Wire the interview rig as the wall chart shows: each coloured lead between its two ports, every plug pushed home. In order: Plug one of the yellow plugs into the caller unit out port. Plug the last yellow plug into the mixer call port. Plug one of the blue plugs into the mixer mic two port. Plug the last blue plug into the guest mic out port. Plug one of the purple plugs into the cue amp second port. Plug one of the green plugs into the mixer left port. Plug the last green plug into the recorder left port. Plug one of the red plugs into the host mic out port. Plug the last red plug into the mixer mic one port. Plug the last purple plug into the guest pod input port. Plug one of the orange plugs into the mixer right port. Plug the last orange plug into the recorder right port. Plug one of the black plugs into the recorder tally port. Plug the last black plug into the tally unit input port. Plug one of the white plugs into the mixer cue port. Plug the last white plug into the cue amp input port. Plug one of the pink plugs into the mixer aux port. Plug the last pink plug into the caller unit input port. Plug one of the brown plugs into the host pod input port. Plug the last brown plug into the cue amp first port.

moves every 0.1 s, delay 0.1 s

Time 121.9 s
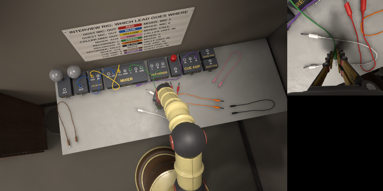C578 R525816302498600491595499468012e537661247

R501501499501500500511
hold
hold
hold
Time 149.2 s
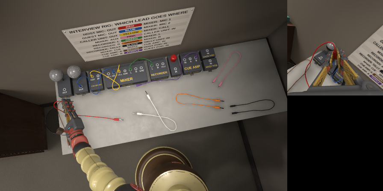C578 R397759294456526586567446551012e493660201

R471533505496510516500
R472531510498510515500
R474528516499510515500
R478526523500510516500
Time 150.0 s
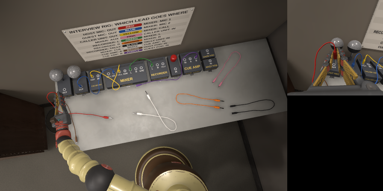C578 R377784311475514596595487527012e464697211

R497515526503506511500
R498519518503503507500
R500517510
R501513505501500501500
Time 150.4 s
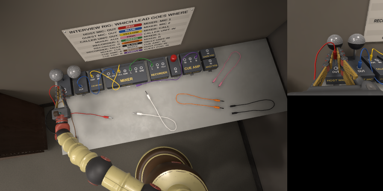C578 R375792321481508598598500519012e459714216

R501506502
hold
hold
hold
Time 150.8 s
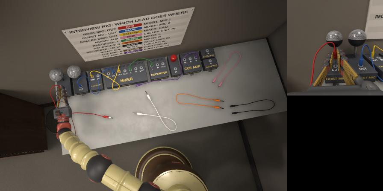C578 R375795322481507598598501519012e458719218

hold
hold
hold
R501497499
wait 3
R502498499
R501500500
R500502500
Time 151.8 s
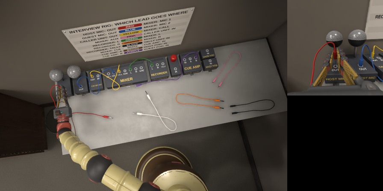C578 R375795322481507598598500519012e458719218

R500504500
R501504499
R501503499
R501503499
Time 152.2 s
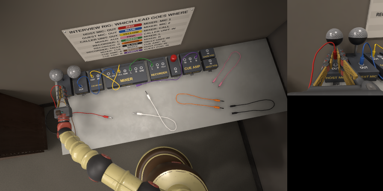C578 R375798322481507598598500519012e458721218

R501503499
R501503499
R501502499
R501503499
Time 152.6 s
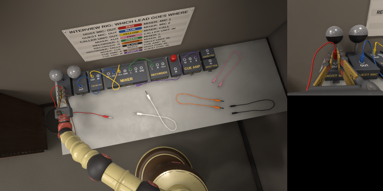C578 R375800322481507598598500519012e457723218

R501504498
R501506498
R502507498499500500500
R503505498
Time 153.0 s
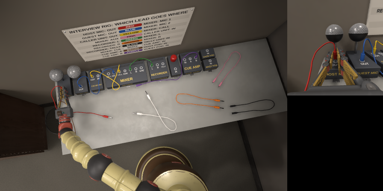C578 R375802322481507598598501519012e457726219

R503506498498500500500
R503508497498500499500
R503510497
R503512496
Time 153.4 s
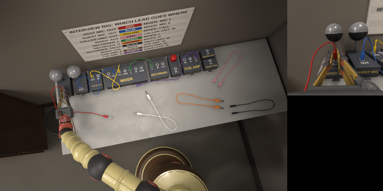C578 R375803322481507598598501519012e457727219

R504512497
R504511497
hold
hold
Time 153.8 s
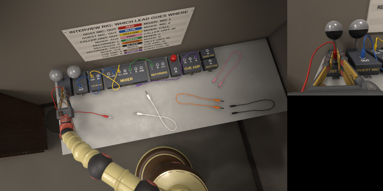C578 R375805322481506598598501519012e457728219

R503501497
R502496497
R502495497
hold
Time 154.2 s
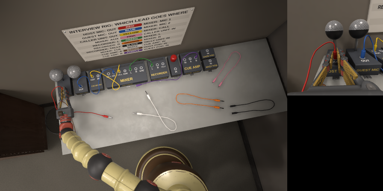C578 R375805322481508598598500519012e457727219

hold
R502496498500500500500
hold
hold
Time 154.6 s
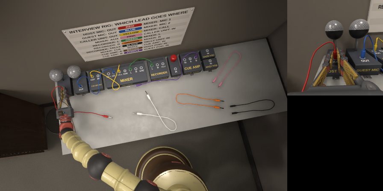C578 R375805322481508598598500519012e457726219

hold
R502496498500500500514
R502496498500500500510
hold
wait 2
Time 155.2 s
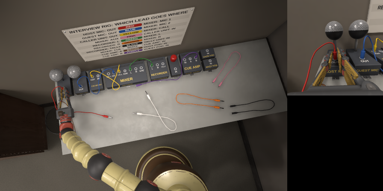C578 R375804322480508598598501520021e457726219

hold
hold
hold
hold
R504493485499500500500
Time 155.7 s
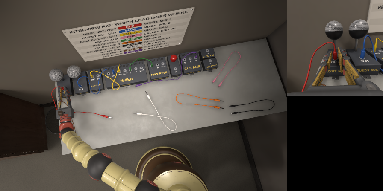C578 R375805322481508598598500519022e457726219

R507487472499500500503
R506479468496496497500
R505478473493491494500
R504477479493487492500
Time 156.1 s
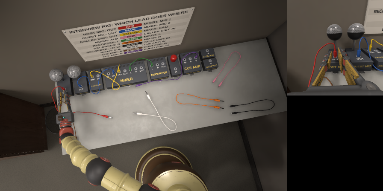C578 R377801313478511597598499522023e458716214

R504481484494485490500
R503483487496484490500
R504485487498484490500
R507487487499484489500
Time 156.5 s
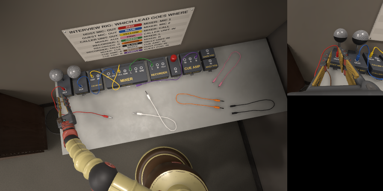C578 R378793306461523589590489542025e467697212

R510488487500484488500
R513489488500484488500
R514491489500484488500
R516492491500484488500
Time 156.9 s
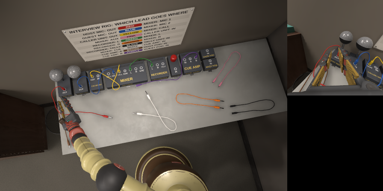C578 R382789300446531578575475562025e477685213

R518494491500485487500
R520497491501486487500
R521498491501486486500
R524499492499487485500
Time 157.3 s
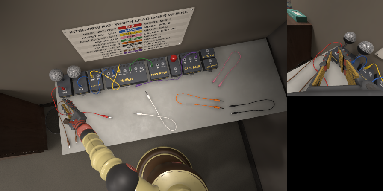C578 R389787297436541566554463575025e487676214

R527497493497489485500
R533498491494493485500
R537499490490498484500
R537499491488501484500
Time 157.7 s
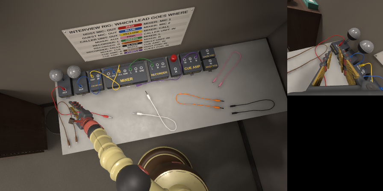C578 R400787294438557554533456584025e497667214

R532499492488502486500
R522500494490501490500
R512499497494501494500
R508498500496501496500
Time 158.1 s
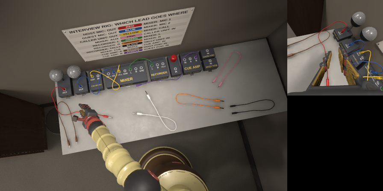C578 R413788291451575544526464590025e502660212

R508498500496501496500
R509499498496501496500
R507500496497500496500
R507500495497500496500
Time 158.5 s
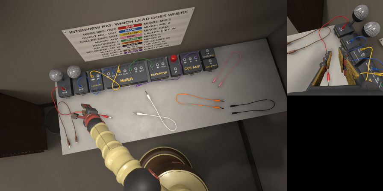C578 R416788291456580540525468591025e502657213

R511498497496501495500
R523497496492503491500
R534497492489503488500
R539498490487503486500
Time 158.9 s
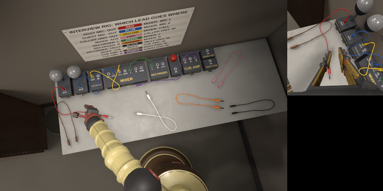C578 R423788289467588533524474594025e504655213

R540501488487502485500
R538504489487501485500
R536508490488501485500
R530512490489502486500
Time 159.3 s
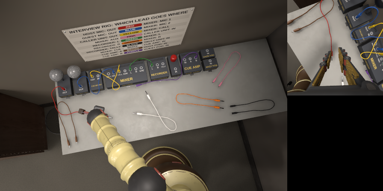C578 R440790285487598516522487597025e506654216

R522515492490501488500
R514516494491501490500
R508516496492501492500
R504513498495500495500
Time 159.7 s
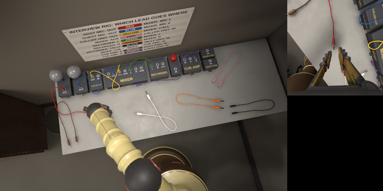C578 R448796282502600504522496597025e502659221

R502509499497500497500
hold
hold
R493505500
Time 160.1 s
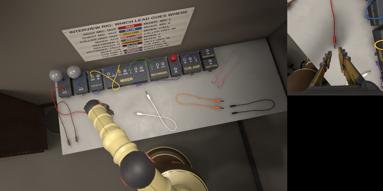C578 R449800282508600498523500597025e499663225

R485513501
R480520503
R479521504
R484521502
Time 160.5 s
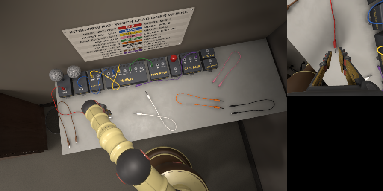C578 R443806283508600498523500597025e494668227

R491519500
R497516499
R500512499
R500508500
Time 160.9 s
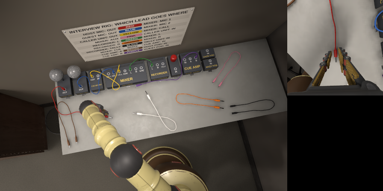C578 R438816284509600498522500597025e488676230

R500505500
hold
R501500498
hold
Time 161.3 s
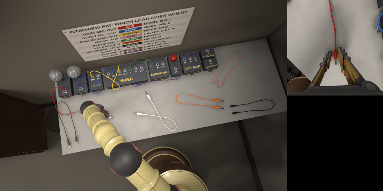C578 R438818284508600499523500597025e488677231

R501500499500500500475
hold
hold
hold
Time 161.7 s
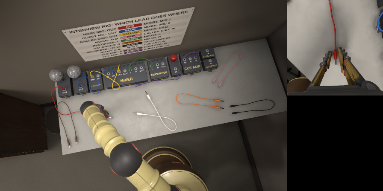C578 R438818284508600499523499597025e488677231

hold
hold
hold
hold
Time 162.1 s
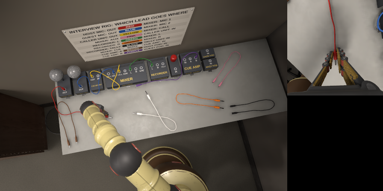C578 R438818284508600499523499597013e488677231

hold
hold
hold
hold
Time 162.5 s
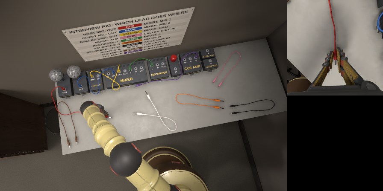C578 R438818284508600499523499597012e488677231

R502486498502500502500
R502472499504501505500
R501463501508504510500
R501464501510506512500
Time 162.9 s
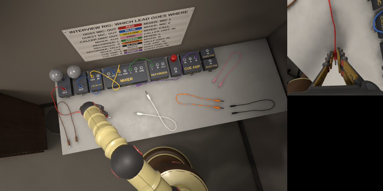C578 R438813284504600502523497597012e491672228

R501466504511506514500
R500467508511507514500
R502471512511507514500
R503473516511507513500
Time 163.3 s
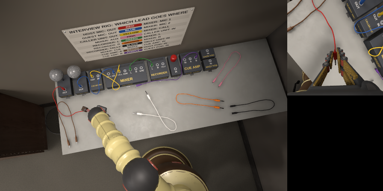C578 R438799286485597518534488593012e502659219

R505478519512507513500
R505481522513506513500
R506487520513505512500
R505490519512505512500
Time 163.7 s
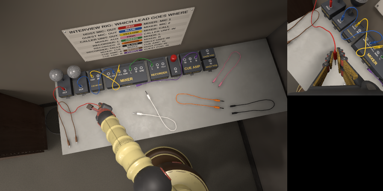C578 R439789296467586538547480586012e512654214

R506491520512505512500
R508491525513505512500
R510491529514506512500
R509491530513508513500
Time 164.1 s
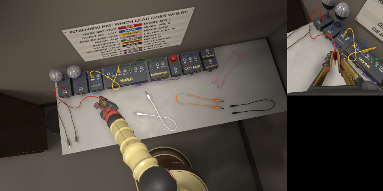C578 R441786305458573553556475579012e514655215

R509491530511510513500
R508491528510511513500
R508493526508513513500
R507494524507514513500
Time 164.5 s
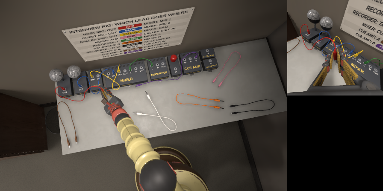C578 R444783318453555569570476567012e514660220

R506495524507514513500
R504498523507514512500
R503500523508515511500
R501501523508515511500
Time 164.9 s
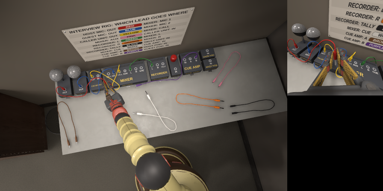C578 R446781329459539582586485549012e509667224

R499503523509514511500
R498506523511513511500
R497510522512512509500
R497513520512509508500
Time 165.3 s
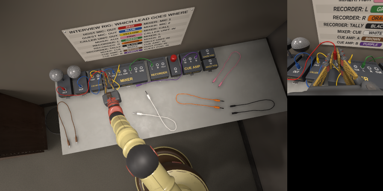C578 R446783339473522594596495529012e501679231

R497516516509506505500
R499519512505503503500
R500517507
R500514503501500500500
